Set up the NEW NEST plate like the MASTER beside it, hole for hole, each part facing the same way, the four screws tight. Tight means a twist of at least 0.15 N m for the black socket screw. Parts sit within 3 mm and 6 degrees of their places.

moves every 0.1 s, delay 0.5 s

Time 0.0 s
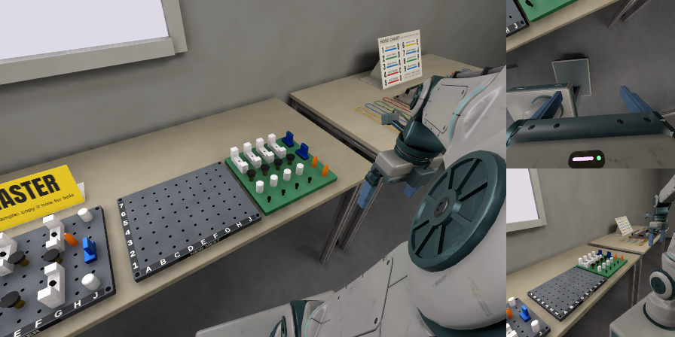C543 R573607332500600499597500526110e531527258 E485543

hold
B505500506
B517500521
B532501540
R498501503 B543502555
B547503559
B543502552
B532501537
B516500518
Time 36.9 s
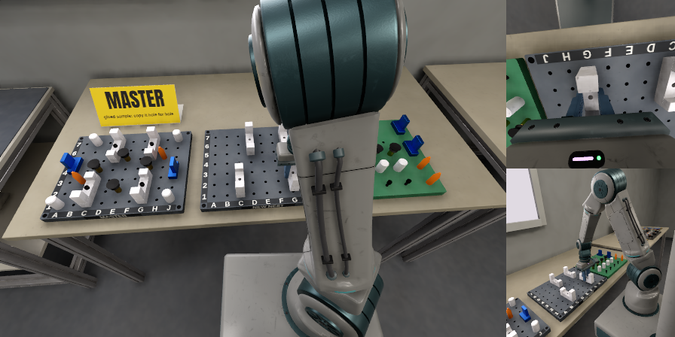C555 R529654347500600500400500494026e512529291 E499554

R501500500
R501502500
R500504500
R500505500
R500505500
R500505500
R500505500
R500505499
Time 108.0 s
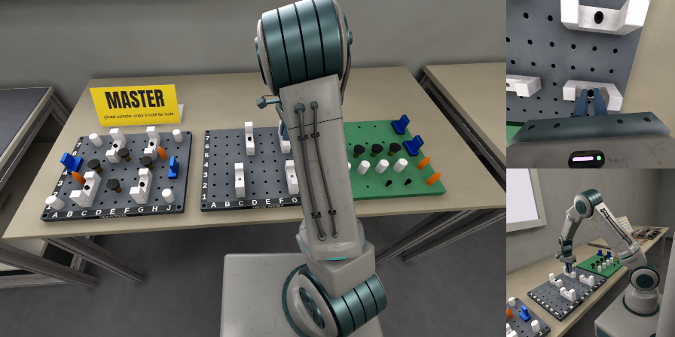C555 R526654387500600500477500597011e513542318 E499554

R500500500499553500500
R500500500500552500500e480511501
R500500500500552500500
R500500500500552500500
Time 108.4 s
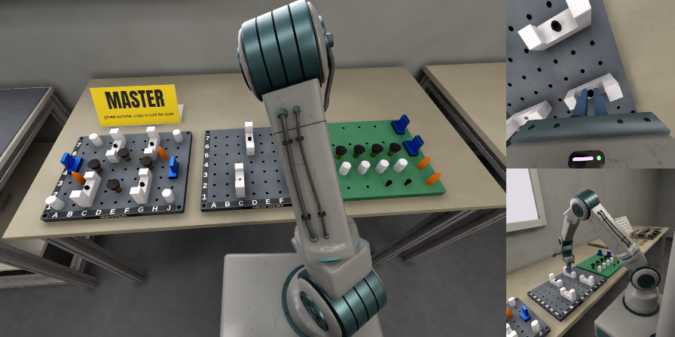C555 R526654387500600500536500593010e508543318 E499554

R500500500500553500500e480513501
R500500500500553501500
R500501500500552501500e481516502
R500501500499552501500
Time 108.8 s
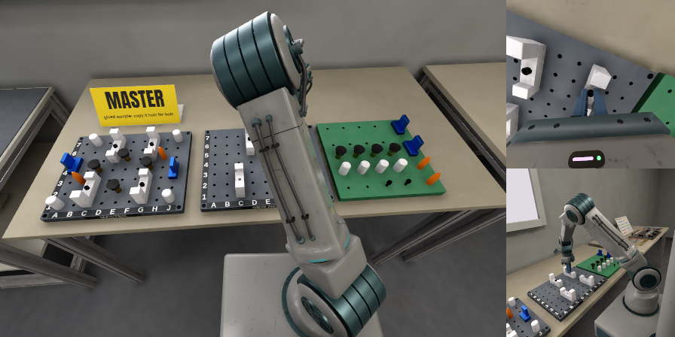C555 R526654387500600500591500542010e499548318 E499554

R500501500499553500500
R500501500499553500500e482517502
R500501500500552500500
R500501500500552500500e483519502
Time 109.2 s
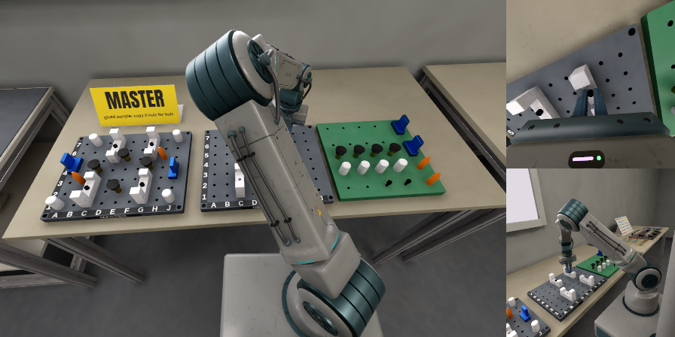C555 R526654387500600500590500457010e489554318 E499554

R500501500500553500500
R500501500499553500500
R500501500499552500500e486519503
R500501500500552500500
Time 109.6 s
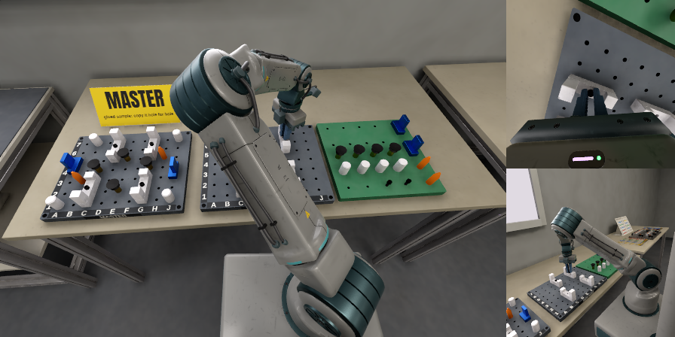C555 R526654387500600500534500406010e482561319 E499554

R500501500500553500500e488519503
R500501500500553500500
R500501500500552500500e491518503
R500501500499551500500
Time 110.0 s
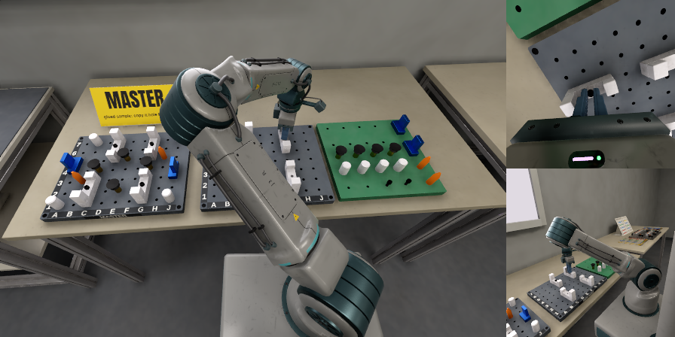C555 R526653387500600500468500405010e477566320 E499554

R500501500499544500500e494516503
R500501500500534500500
R500501500500519500500
R500501500500507500500
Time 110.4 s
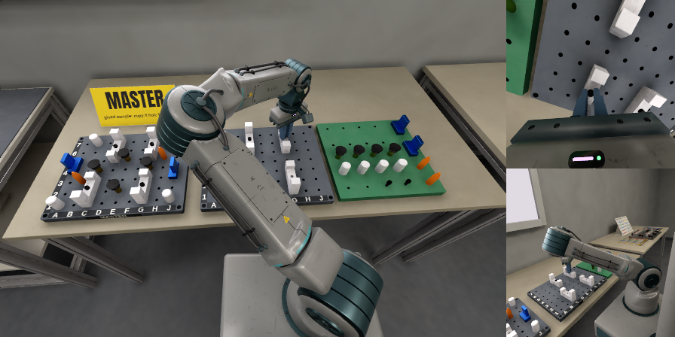C555 R526654387500600500407500464010e471576321 E499554

hold
hold
R500501500500496500514
R500501500500491500509
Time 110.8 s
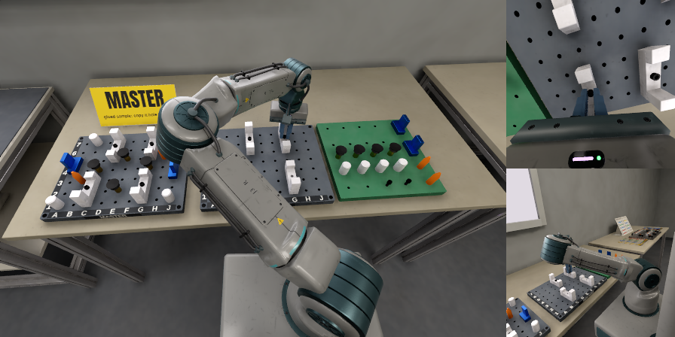C555 R526653387500600500401500517010e469580321 E499554

R501501500500479500500
R501499500500466500500e504492500
R500499500500455500500
R500500500500449500500
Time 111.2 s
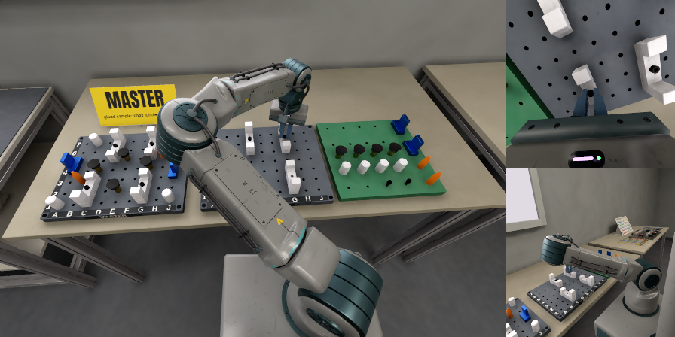C555 R526653387500600500403500524010e469581321 E499554

R501500500501446500500e510482497
R500499500501446500500
R499500500500446500500e510483498
R500499500500446500500
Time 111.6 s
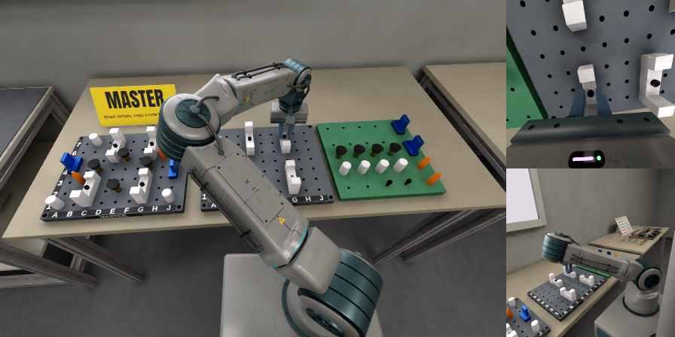C555 R526654387500600500400500494019e470578321 E499554

R501500500500446500500e513483498
R500500500501446500500
R500500500501446500500e514483497
R500499500500446500500
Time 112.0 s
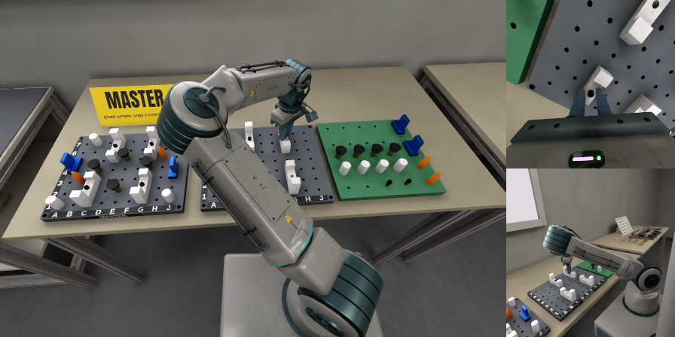C555 R526654387500600500440500420019e476569320 E499554

R500499500500446500500
R500499500501446500500e517484498
R501500500501446500500
R500500500500446499500
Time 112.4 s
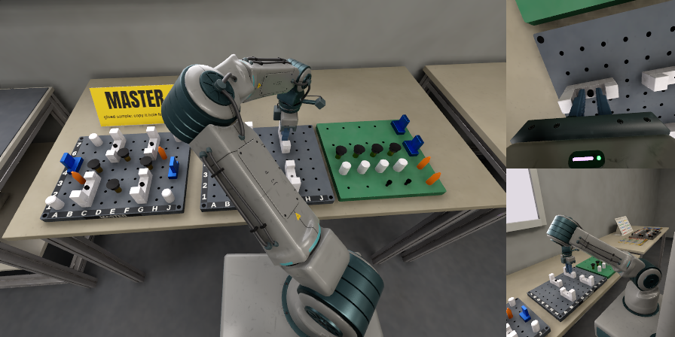C555 R526654387500600500506500400019e480563319 E499554

R500499500500446499500e518486499
R500499500500446500500
R500500500500446500500
R501500500501447500500e518489499
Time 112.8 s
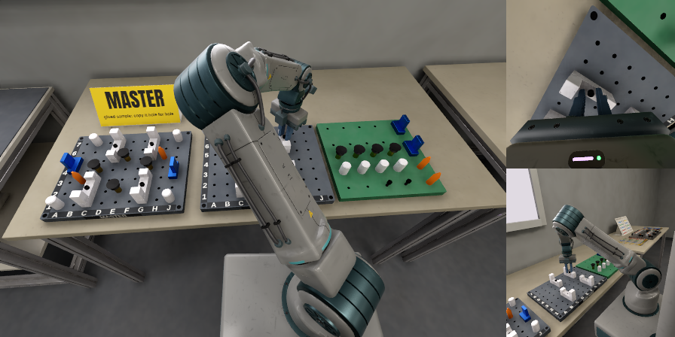C555 R526654387500600500576500435019e487556318 E499554

R500500500501455500500
R499500500500466500481
R500500500
R501500500500501500500
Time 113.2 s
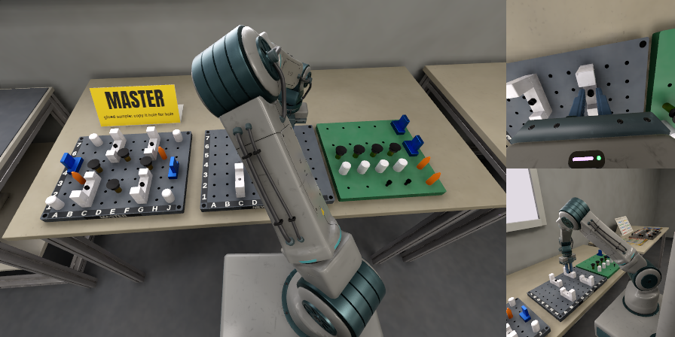C555 R526654387500600499598500518019e498549318 E499554

R500500500500519500500
R500500500500533500500e486507500
R500500500500543500500
R500500500500549500500
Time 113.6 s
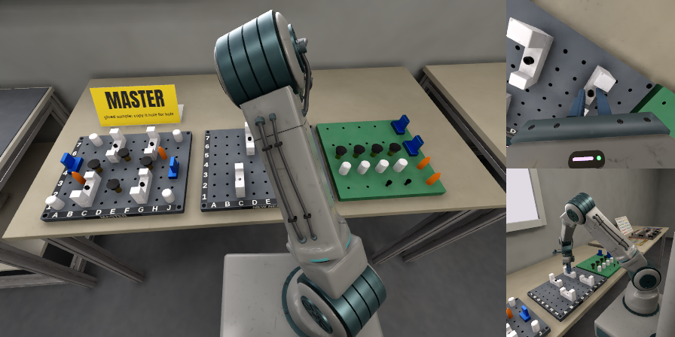C555 R526654387500600500574500568012e502546318 E499554

R500500500500551500500e480513501
R500500500499551500500
R500500500499551500500
R500500499500551500500e481515501
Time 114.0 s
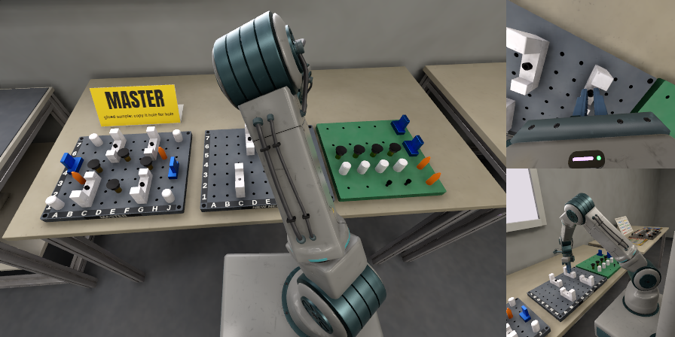C555 R526654387500600500590500543011e498548318 E499554

R500500500500551500500
R500501500500552500500
R500501500500552500500e483517502
R500501500500551501500
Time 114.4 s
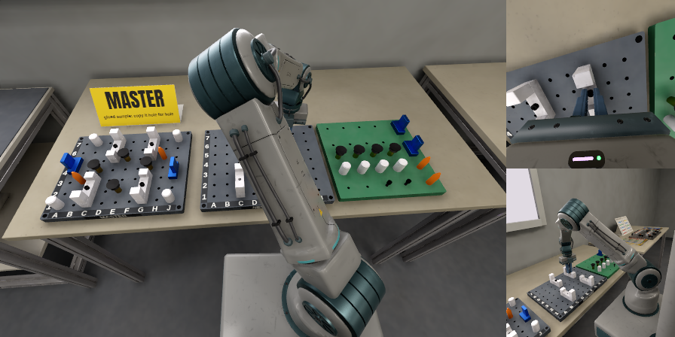C555 R526654387500600500598500479010e492552318 E499554

R500501500500551501500e484518502
R500501500500551500500
R500501500499552500500
R500501500499550500500e487518502
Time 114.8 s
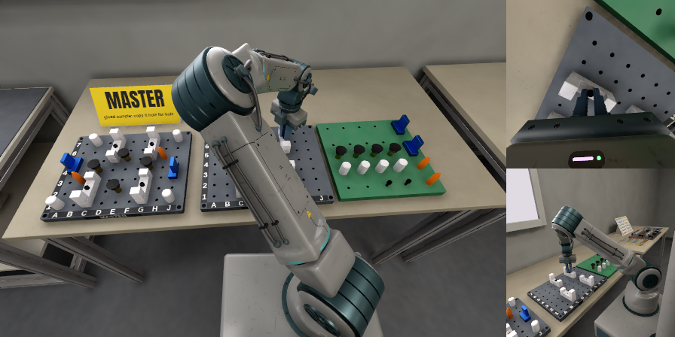C555 R526654387500600500557500418010e485558319 E499554

R500501500500543500500
R500501500500533500500
R500501500500519500500
hold
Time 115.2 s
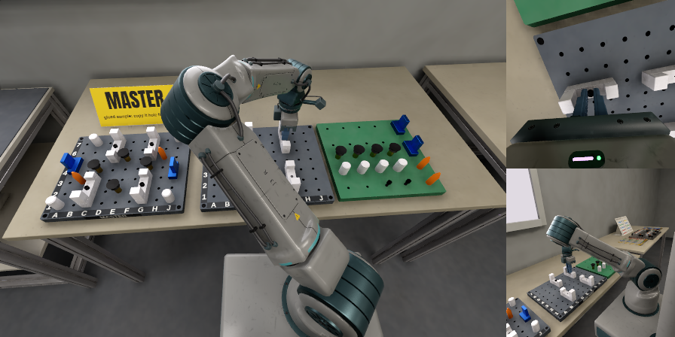C555 R527654387500600500476500403010e477567320 E499554

R500501500500501500500
hold
R500501500500501500500
R500501500500508500500e497506501
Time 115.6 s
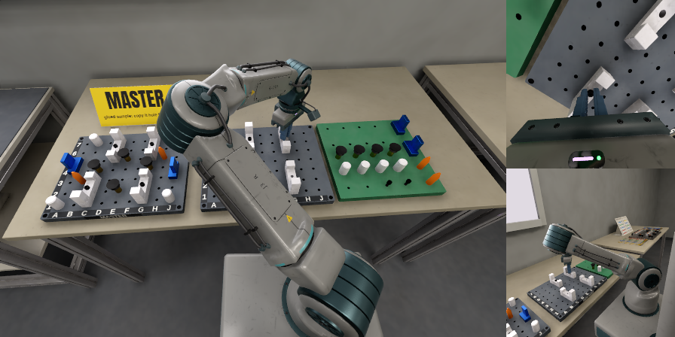C555 R527654387500600500430500429010e474572320 E499554

R500501500500517500500
R500501500500521500500
R500501500500521500500
R500501500500521500500
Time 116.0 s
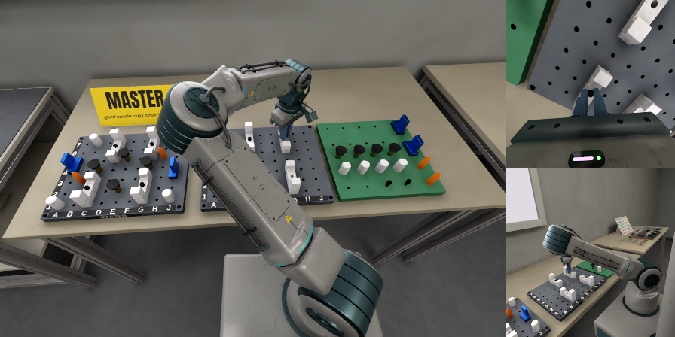C555 R526654387500600500425500434010e474572320 E499554

R500501500500522500500e496509502
R500501500500522500500
R500501500500522500500
R500501500499522500500
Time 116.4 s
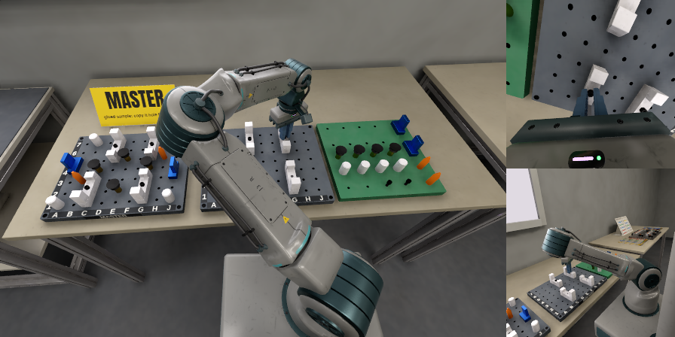C555 R526654387500600500411500454010e472574321 E499554

R500501500499522500500e497509502
R500500500500498500500
hold
hold
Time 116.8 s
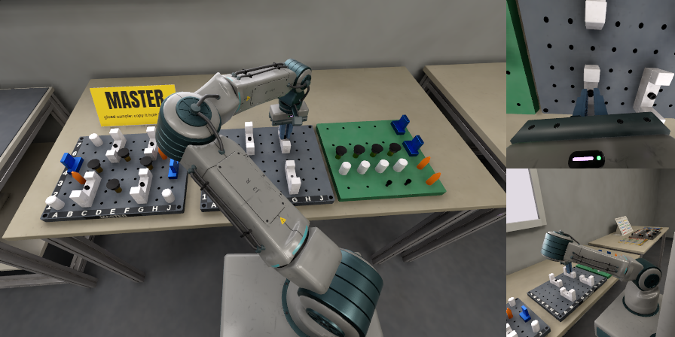C555 R526654387500600500401500487011e470578321 E499554

hold
hold
R500500500500499500514
R500500500500499500509
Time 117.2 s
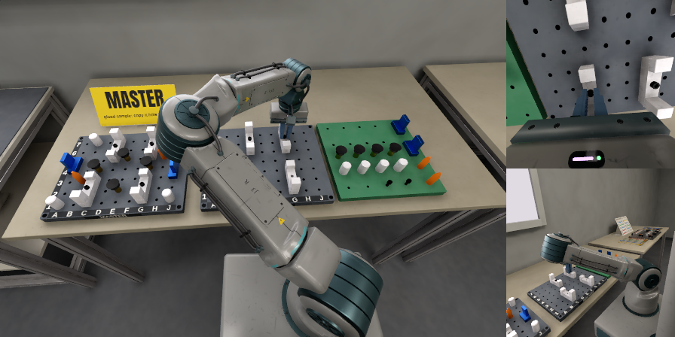C555 R526654387501600500400501495011e470579321 E499554

R500499500
R502491499500500500500
R505480498
R516472491500491500500
R529471483500478500504
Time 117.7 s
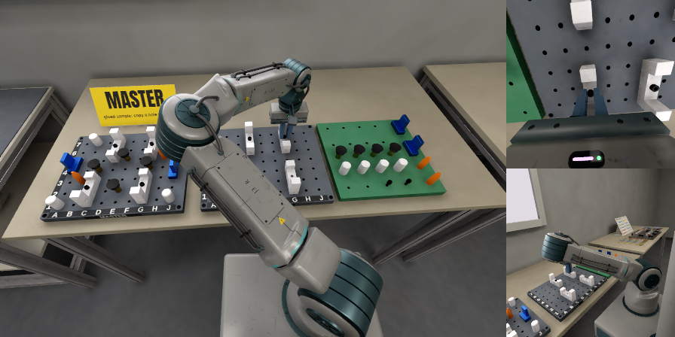C555 R526654387500600500400500493024e470578321 E499554

R539478478500467500500e520469497
R542486476500459500500e524470498
R540494477500455500500e527470498
R538497478500453499500e529470497
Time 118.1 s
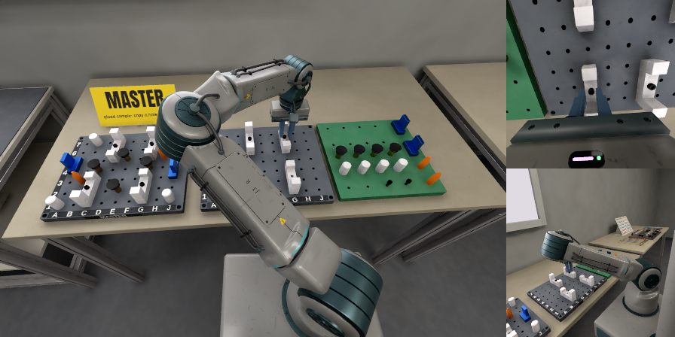C555 R527650386501600500400501493019e471576320 E499554

R535499480500453499500e530471496
R533500481500454499500e532473495
R532500481500454500500e533474494
R532499481500454500500e535475493
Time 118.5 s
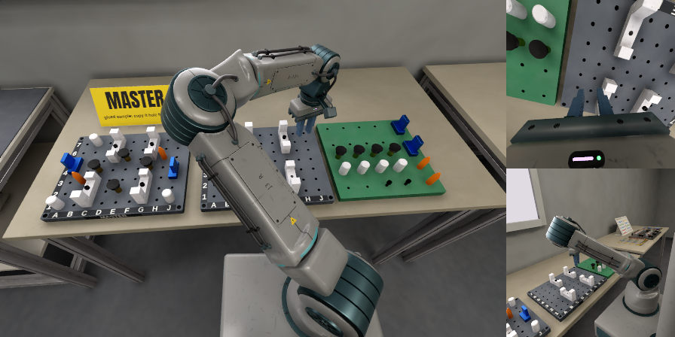C555 R544640377500600500417500444023e482560318 E499554

R531499482500453499500e536476492
R531500482500453499500e536478491
R532500482500454499500e537481491
R533500481500454500500e538483490
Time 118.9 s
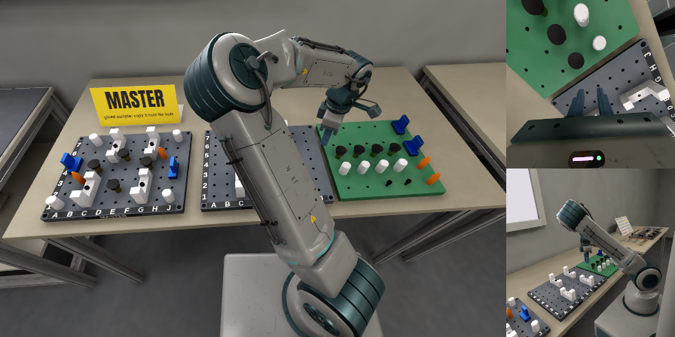C555 R557640369500600500463500407023e492551317 E499554

R534499481500454500500e537485490
R535500480500454499500e536487490
R537501479500455499500e535490491
R539501477500456499500e534493493
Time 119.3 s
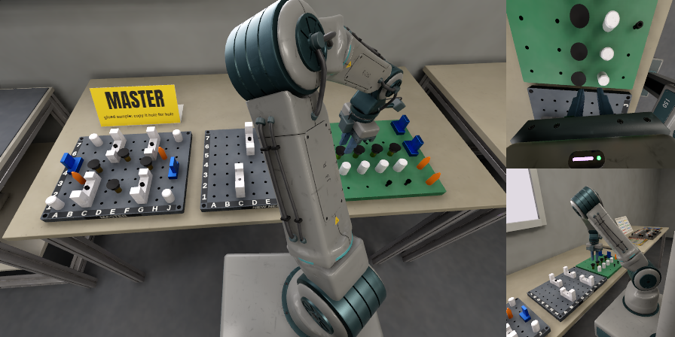C555 R570640361500600500531500405023e508541314 E499554

R536502479500463499500
R530504482500471499500
R521505488500481500500
R513506493500489500500
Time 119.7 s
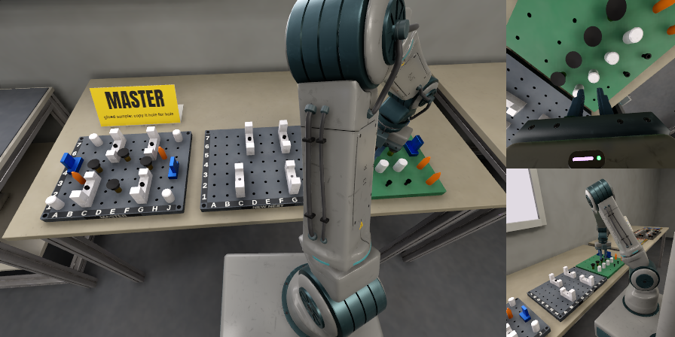C555 R586640352500600500588500452023e528533309 E499554

R506504496500495500500
R502502498
hold
hold
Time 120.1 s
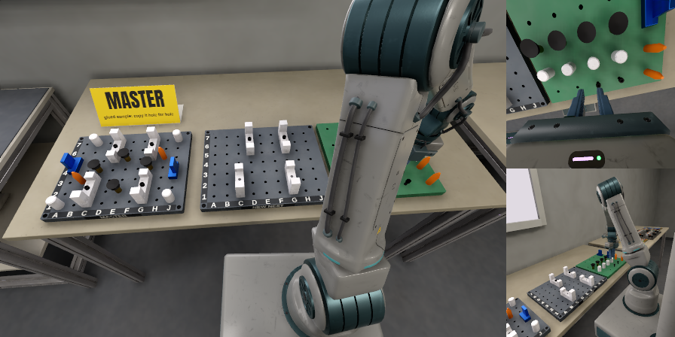C555 R599641344500600500600500497023e537532308 E499554

hold
hold
R499504500
R499510500
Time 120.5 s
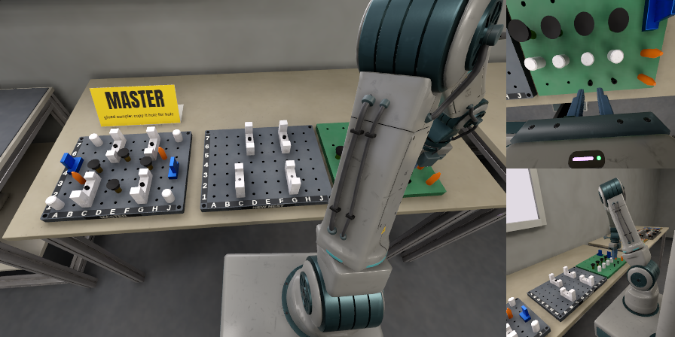C555 R603643342499600500600501507023e540533308 E499554

R499517500
R500522500
R500524500
R500522500
R500515500
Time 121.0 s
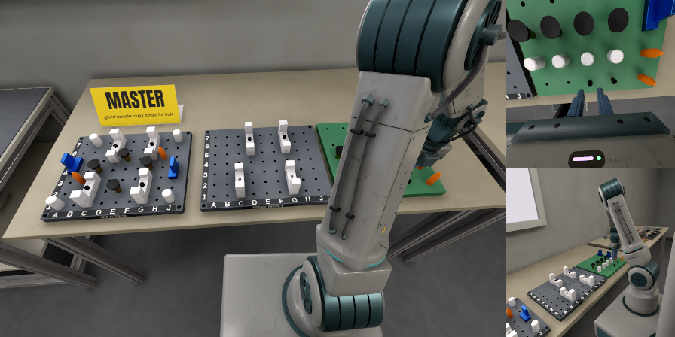C555 R603644342500600500600500507023e541533309 E499554

R500509500
hold
R500501500500500499477
hold
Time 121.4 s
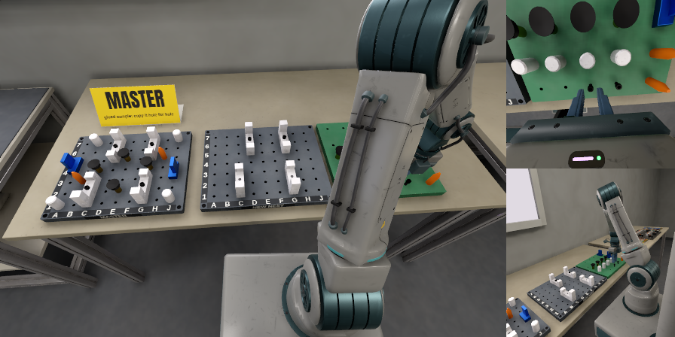C555 R602652342499600500600501507023e543536313 E499554

hold
hold
R500498500
R500488500e494497495
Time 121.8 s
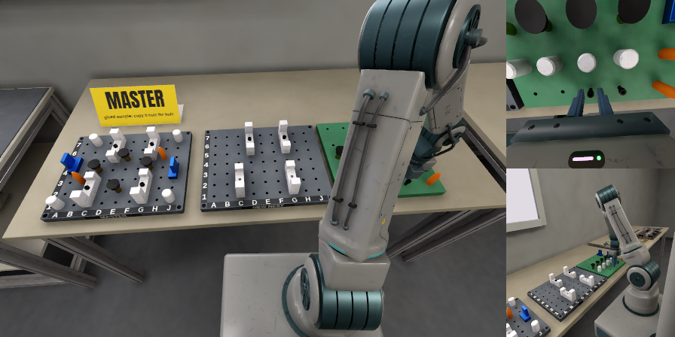C555 R602657342499600500600501507023e544538316 E499554

R499476500e490492488
R494462500e486485476
R486454500500497500500e484480465
R467459500500484500500e483478453
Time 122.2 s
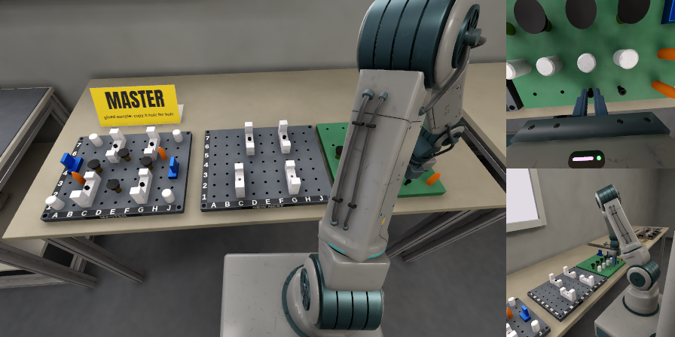C555 R602657342500600500600500507011e544537316 E499554

R447472500499471500500
R437485500499461500500
R437493501500457501500
R441498501500455501500
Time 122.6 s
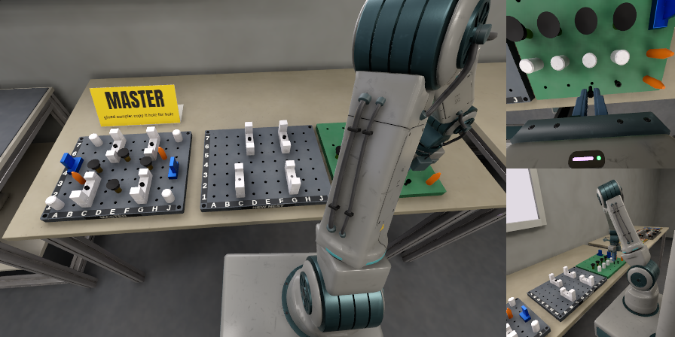C555 R601645342501600500600499507011e540534310 E499554

R444499501500454500500
R447500501500454500500
R449500501500454500500
R450500501500454500500
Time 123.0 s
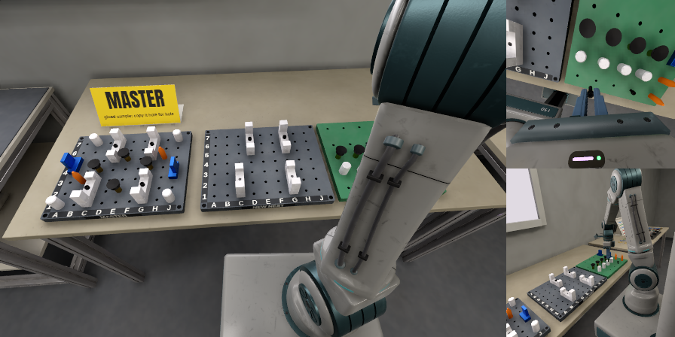C555 R579634343501600500586499550011e535525288 E499554

R451500500500454500500
R451500501500454501500
R450500501500454501500
R448500501500455500500
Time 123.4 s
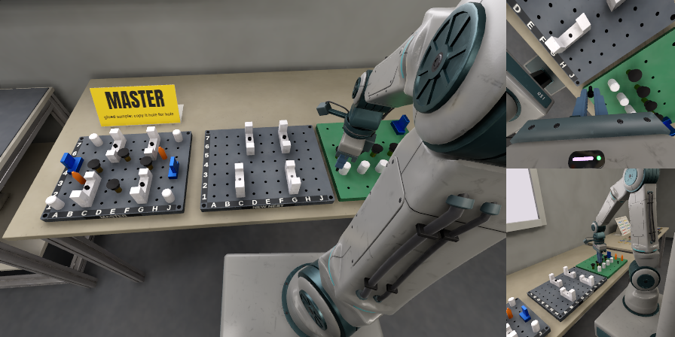C555 R556634343500600500536500593011e537522275 E499554

R446500501500455500500
R442501501500455501500
R440503501500456501500
R443508501500462500500
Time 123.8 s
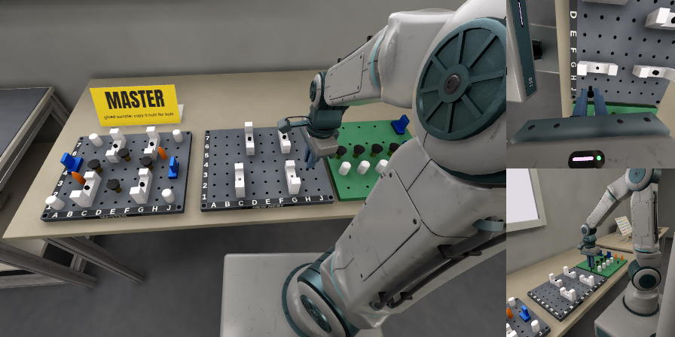C555 R535634343500600500469500595011e536522273 E499554

R450513501500470500500
R462518501500480501500e473506514
R475520500500489501500
R487518500
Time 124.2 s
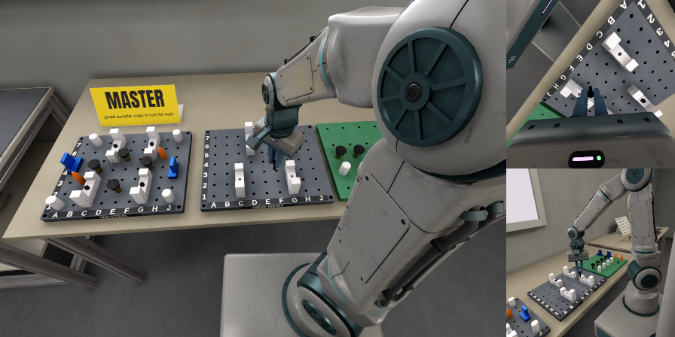C555 R511634344500600500416500555011e531522275 E499554

R496514501
R500507500
hold
hold
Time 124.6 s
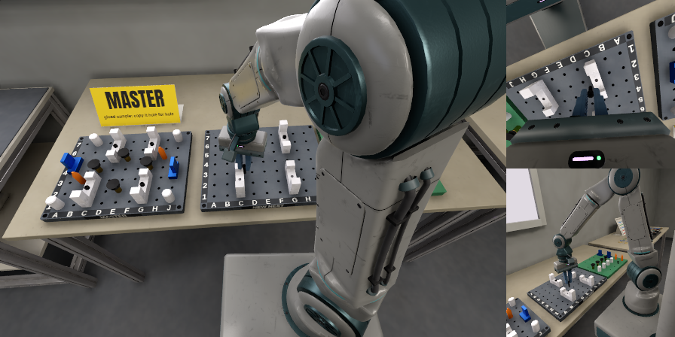C555 R492640344500600500402500518011e521525282 E499554

R500500500500499500500
hold
hold
hold
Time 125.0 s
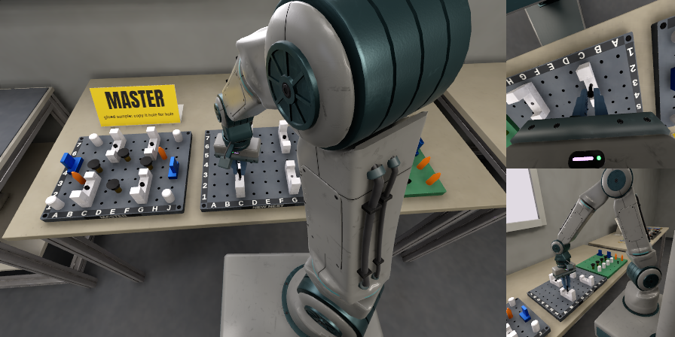C555 R490645344500600500401500517011e516526285 E499554

R500500501
R499502501
R499503501
R500505501
R500506500
R500506500
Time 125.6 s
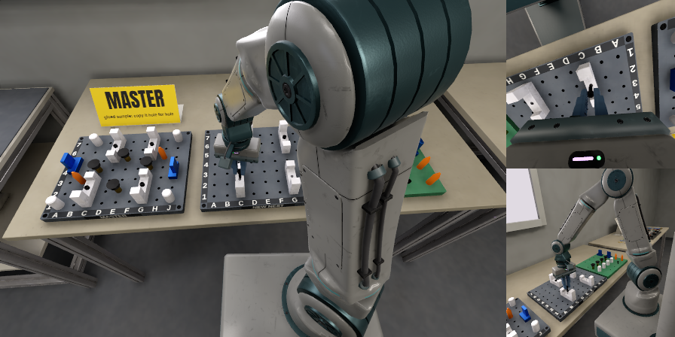C555 R490645344500600500401500516011e516526285 E499554

R500505500
R500498500
hold
hold
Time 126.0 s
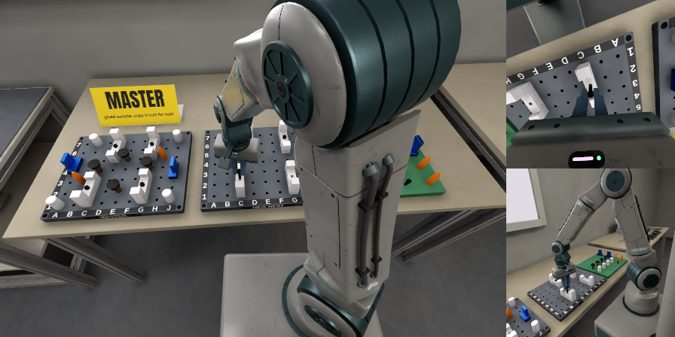C555 R489647345500600500401500516011e514527287 E499554

hold
hold
hold
R500496500
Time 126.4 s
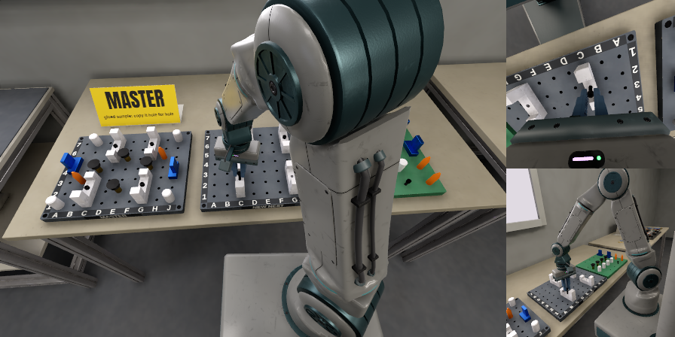C555 R489648344500600500401500516011e514527287 E499554

R500492500
R500493500
hold
hold
hold
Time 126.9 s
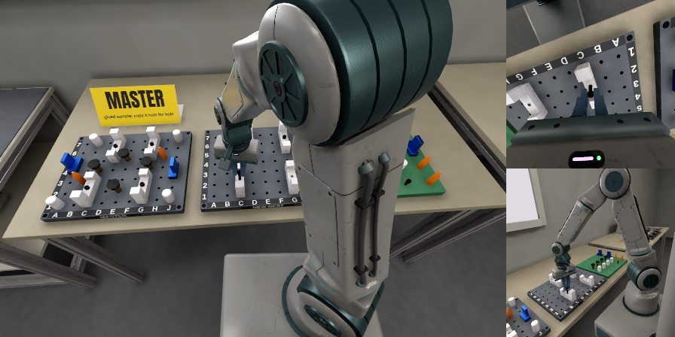C555 R489647344500600500401500516011e514527287 E499554

hold
hold
hold
hold
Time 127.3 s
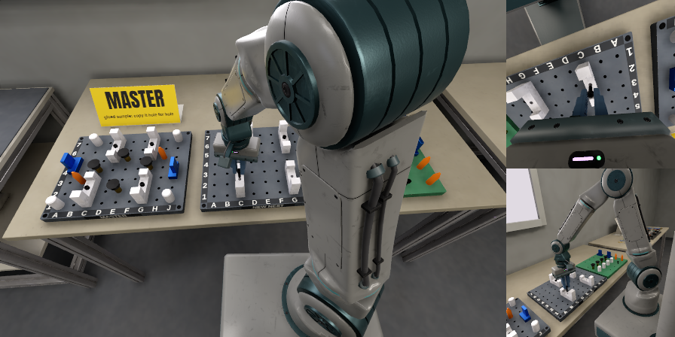C555 R489645344500600500401500516011e515526285 E499554

R501502499
R501504499
R500505500
R500505500
R500506500
R500506500
R500506500
R500505500
